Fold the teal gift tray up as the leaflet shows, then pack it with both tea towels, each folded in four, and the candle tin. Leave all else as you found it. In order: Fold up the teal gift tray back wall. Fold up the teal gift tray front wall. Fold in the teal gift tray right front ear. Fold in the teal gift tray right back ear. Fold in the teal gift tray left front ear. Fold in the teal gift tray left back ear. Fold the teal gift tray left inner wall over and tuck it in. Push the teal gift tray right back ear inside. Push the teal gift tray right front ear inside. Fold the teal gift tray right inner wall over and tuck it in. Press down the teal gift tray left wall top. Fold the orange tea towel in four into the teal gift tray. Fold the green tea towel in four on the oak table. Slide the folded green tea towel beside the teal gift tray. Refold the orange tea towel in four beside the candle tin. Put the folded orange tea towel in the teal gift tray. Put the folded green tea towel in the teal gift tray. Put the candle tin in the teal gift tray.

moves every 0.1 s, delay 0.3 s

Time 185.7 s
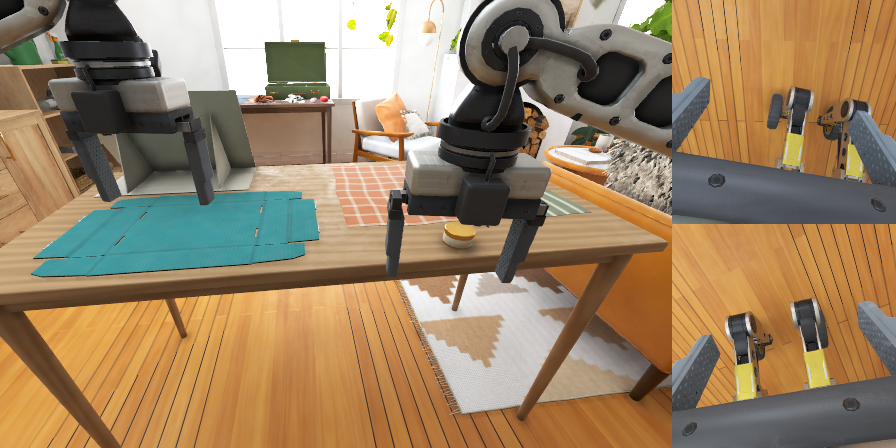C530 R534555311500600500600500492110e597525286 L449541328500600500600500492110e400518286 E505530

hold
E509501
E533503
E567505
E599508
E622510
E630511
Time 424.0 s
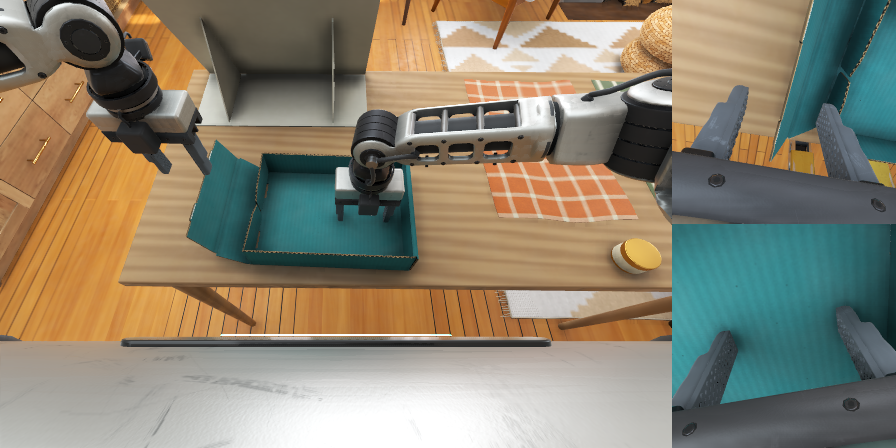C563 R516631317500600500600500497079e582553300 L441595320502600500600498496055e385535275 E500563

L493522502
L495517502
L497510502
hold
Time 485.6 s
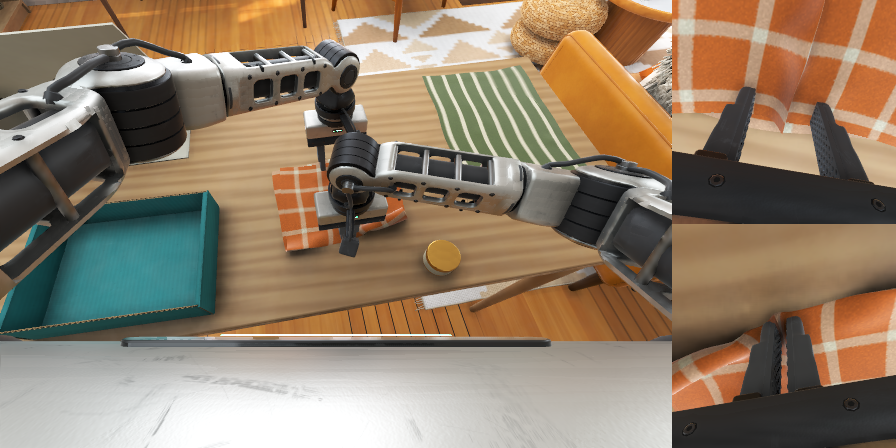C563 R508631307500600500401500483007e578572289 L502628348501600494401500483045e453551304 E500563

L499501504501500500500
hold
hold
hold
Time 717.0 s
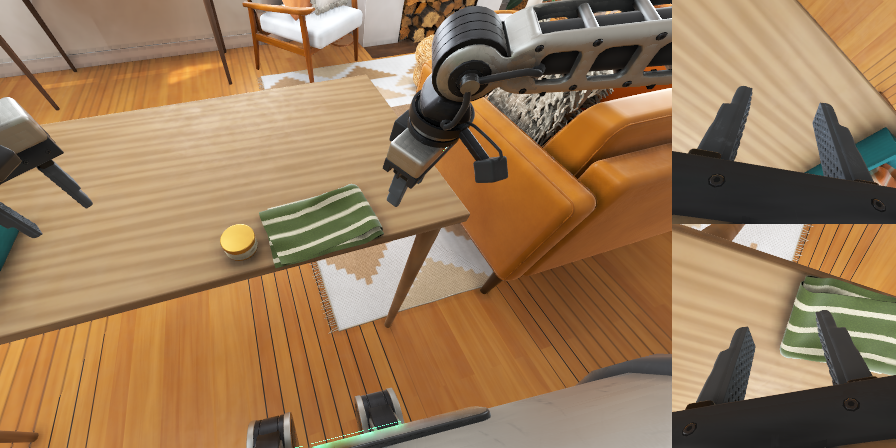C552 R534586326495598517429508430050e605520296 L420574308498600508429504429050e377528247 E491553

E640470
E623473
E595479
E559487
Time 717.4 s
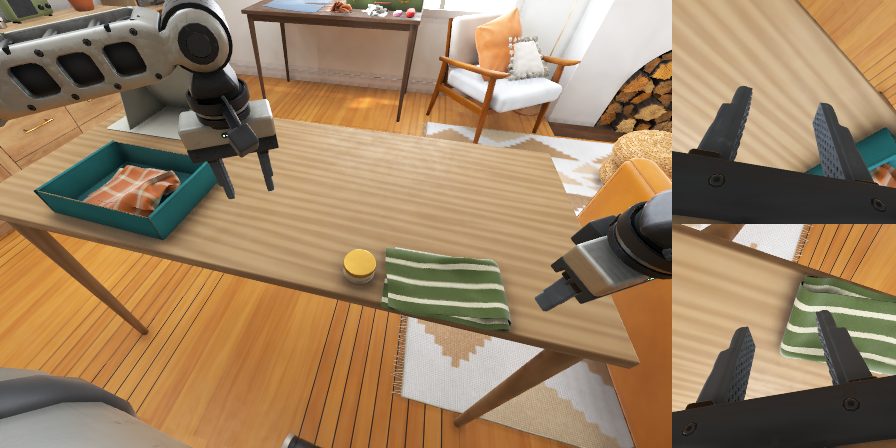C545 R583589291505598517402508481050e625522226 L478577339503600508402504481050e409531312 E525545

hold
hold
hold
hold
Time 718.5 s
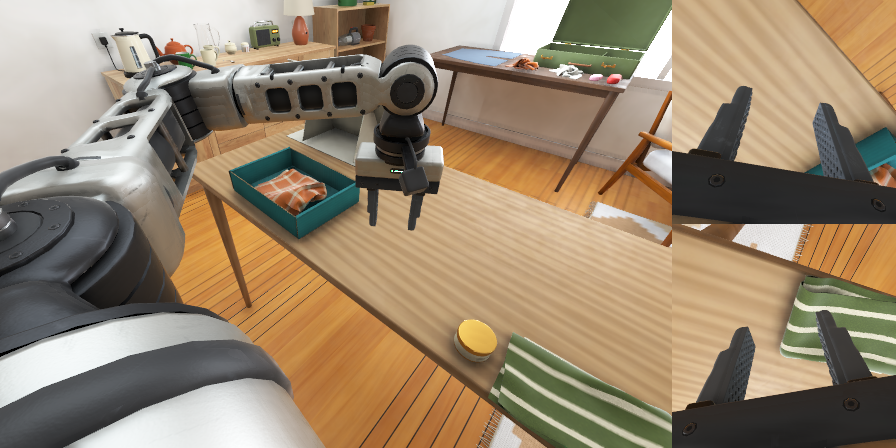C540 R602591252512598513403508522050e614525176 L526579339506600506403504522050e451533342 E549540

E373529
E365531
E371530
E393525
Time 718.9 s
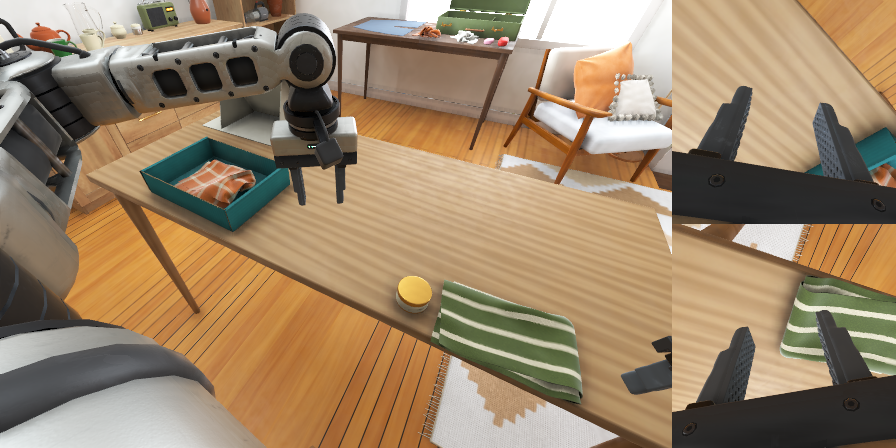C544 R589590283507598516401508490050e625523215 L489577341503600508401504490050e417531321 E530544

E426517
hold
hold
hold
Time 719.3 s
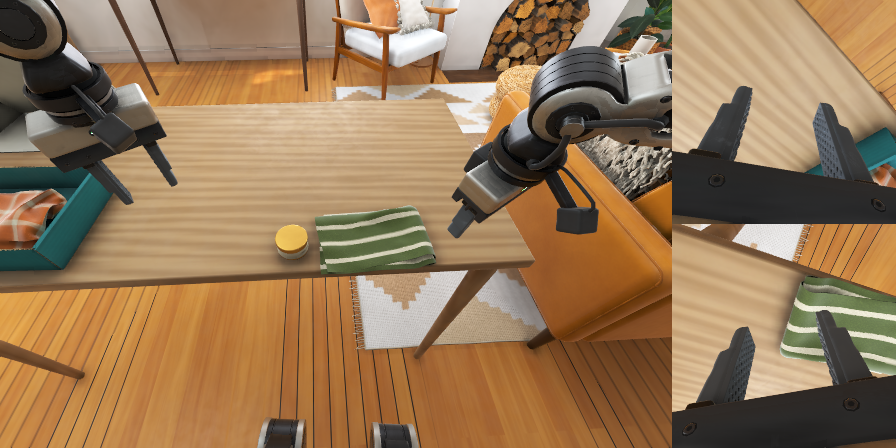C551 R549587320498598517419508441050e614520280 L433574319499600508420504441050e381529266 E500551

hold
hold
hold
hold
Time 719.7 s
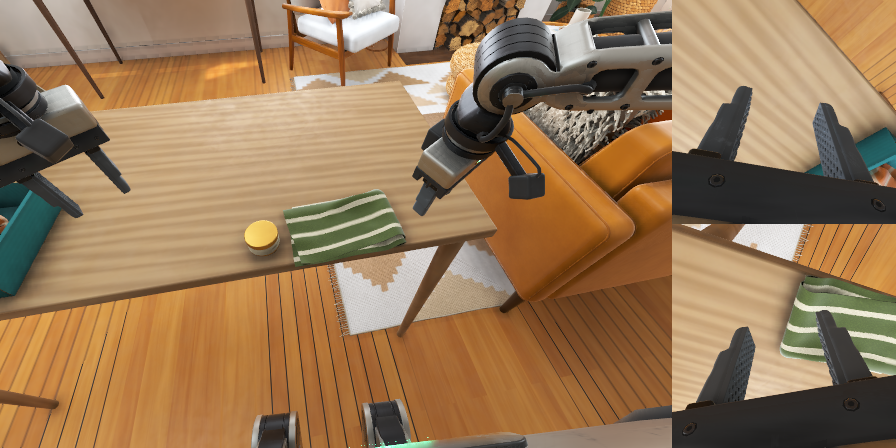C552 R540586324496598517425508434050e609520290 L425574313498600508425504434050e378528254 E494553

R499501499501497499503 L506502499501497500503
R498503497503494499508 L514505497503494499508
R498505495505491498500 L522508495505491498500e502498503
R498506494506488497505 L527509495507488498505e503499507
R498506493506487497500 L530510495507486498500
R498506493506487498505 L530511494507486498505
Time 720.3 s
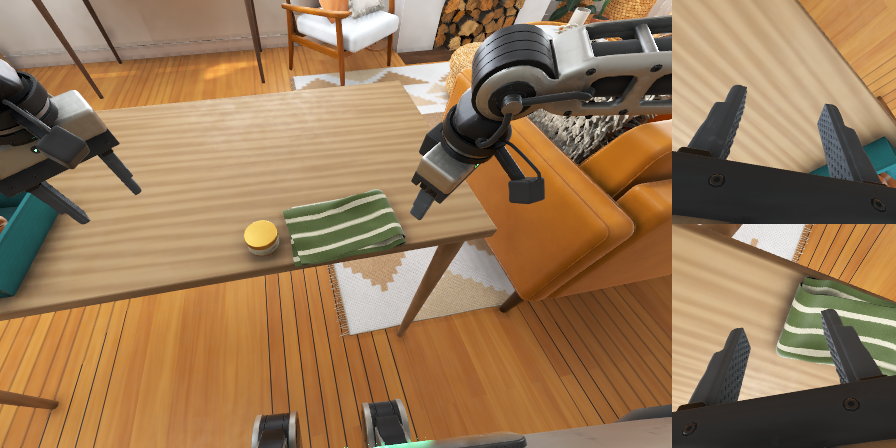C552 R539587323496598520429511430058e609520290 L429575312499599511430507429058e379529255 E494553

R498506494506487498500 L530510494507487498500
R498506494507487497505 L530509494507487498506
R498506494507487497500 L530509494507486498500
R497506493506487497506 L529509494507486498505
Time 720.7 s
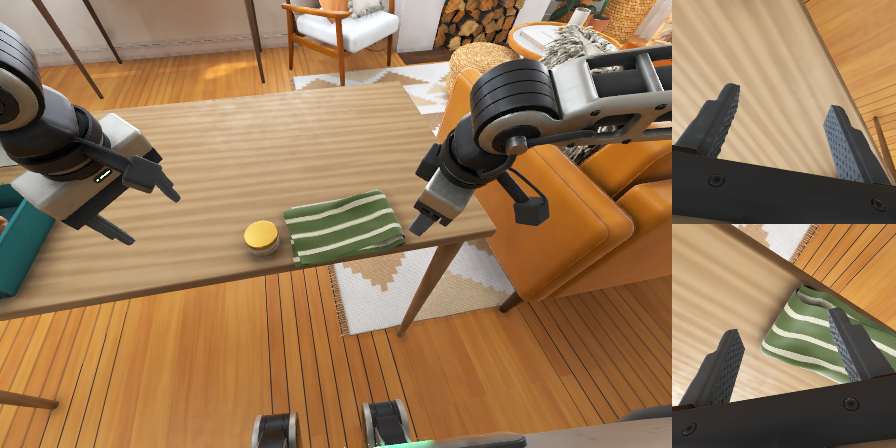C552 R538590321496596528445521419068e609521290 L441580309498598521445517418068e381530259 E494553

R497506494506487497500 L529510494507486498500
R496506495507487497505 L529511496507487497505
R495507497507487498500e498502501 L528512499507488497500
R493508499507487498506 L527513502508489496506
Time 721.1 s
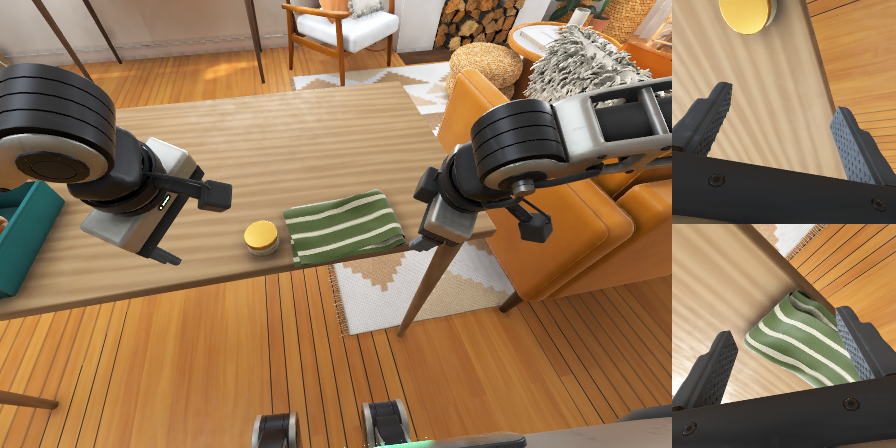C552 R537593318494593536463532413079e610523289 L454584307495595531464527411079e386533269 E494553

R492509502507487498500 L527515504508490495500e525514520
R492510503507487498506 L527517506508490495505e525514519
R491510505508487499500 L527516507508490495500
R491511505508488499506 L527516507508491494506
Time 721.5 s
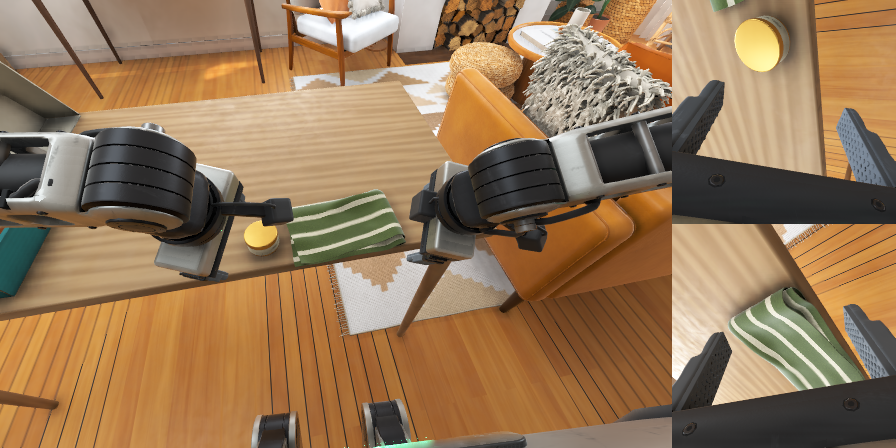C552 R535596317489589545482542411090e610524290 L467589307494591541481539410090e397538280 E494553

R490510505508488498500 L527516507508491494500
R490510505507488498505 L526517507508491495505
R491511507506489499500 L525517508508492495500
R492513508506490499500 L523516509507492495500
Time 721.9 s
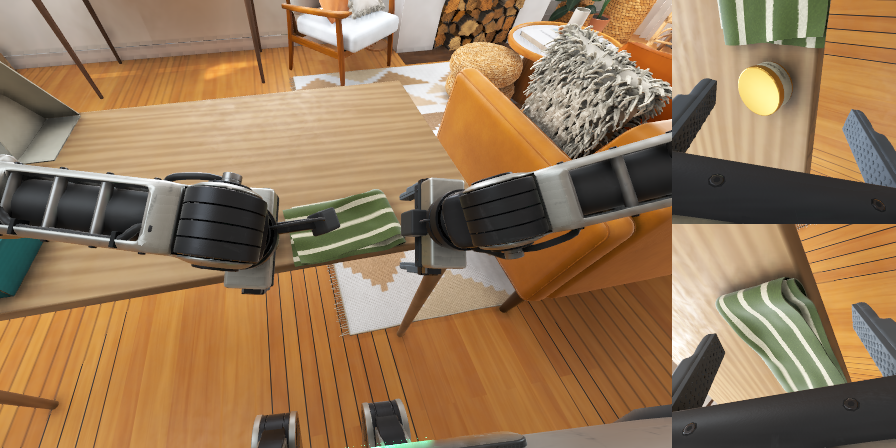C552 R531600319482584552500553415102e608527291 L478596310494586551498551414101e408545287 E494553

R494516510504493499500 L517518511506494496500
R495518513502496500500 L510521513504496498500
R496520515 L503523516502498499500
R497521515e495517502 L499524517
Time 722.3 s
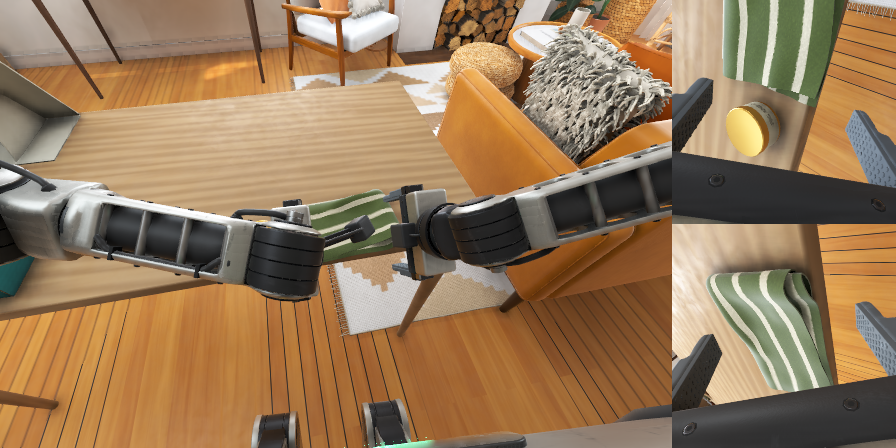C552 R527606322475579556514560422107e606531293 L489604314493580559513559421106e420554291 E494553

R497517513e498517500 L497520515
R498512508e499513499 L498514510
R499506504e498506500 L499507505
hold
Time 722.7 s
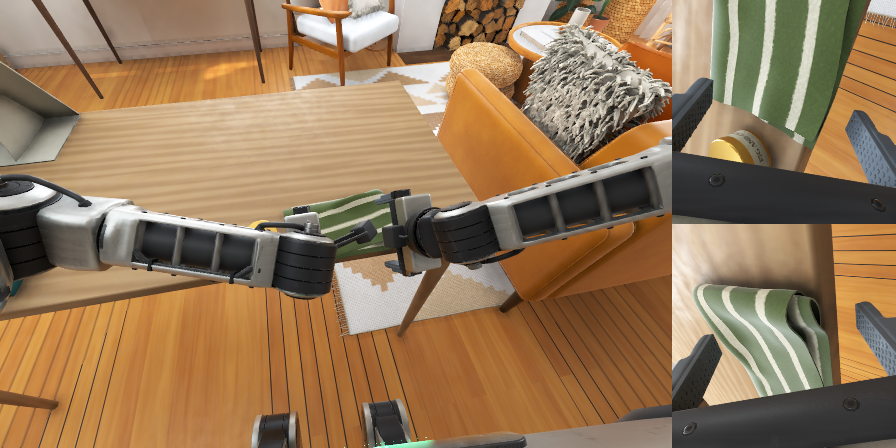C552 R525614328474578556516561422107e604537295 L490614320492579561516561423106e423559290 E494553

hold
hold
hold
hold
hold
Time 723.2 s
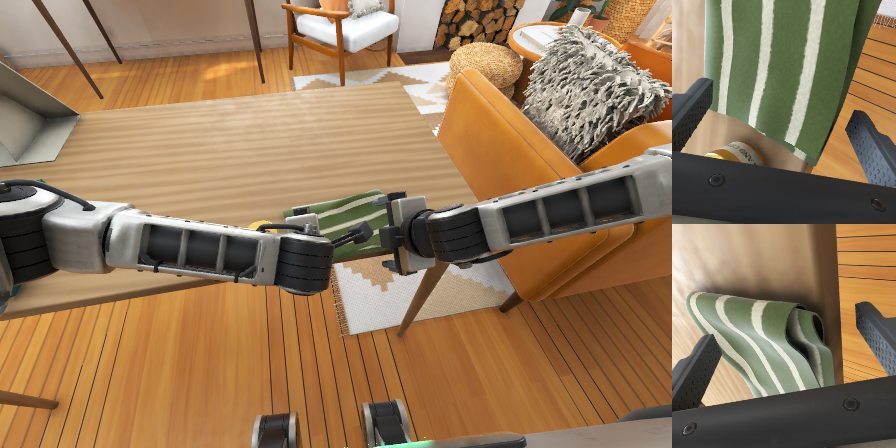C552 R525617330474578556516561422107e603540295 L490617322492579561516561423106e423560289 E494553

hold
R500501500 L500501499
R500503500 L500503499
R500505500 L500505500
R500506501 L500506500
R500506501 L500506500
R500506500 L501506500
R500506499 L501506500
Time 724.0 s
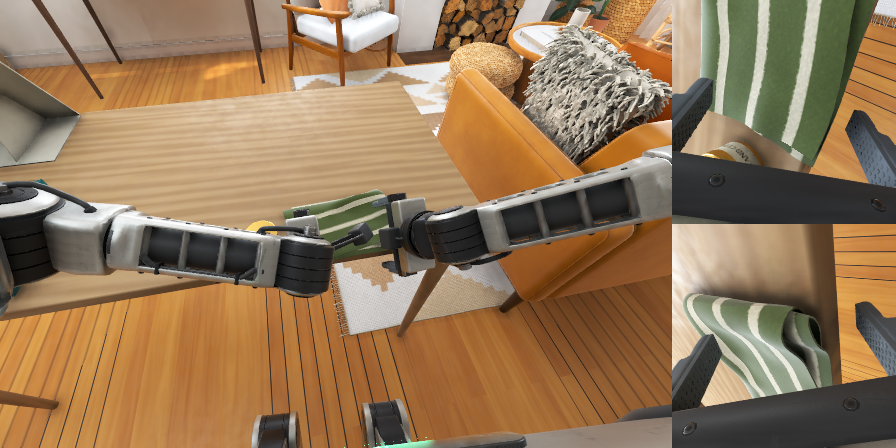C552 R525618330474578556516561422107e603541295 L490618322492579561516561423106e423560289 E494553

R500505500e502510496 L500505500
R500504500e505515492 L500504500
R501504500e506515491 L500503500
R500502500e505513492 L500502500
